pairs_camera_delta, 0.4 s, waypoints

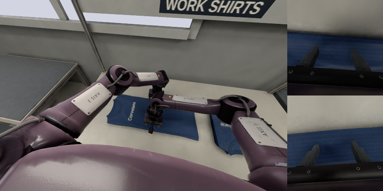R 63 208 685, 1 58 81, -98 -14 11, 76. L 95 43 802, 0 58 82, 98 15 -11, 76. Base. Head 11 54. Camera 721, 0 -58 -81

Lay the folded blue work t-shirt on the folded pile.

R: position x=+0 y=+15 z=+21 | L: position x=+0 y=+18 z=+19 | base forward=+0 left=+0 turn_left=+0.0
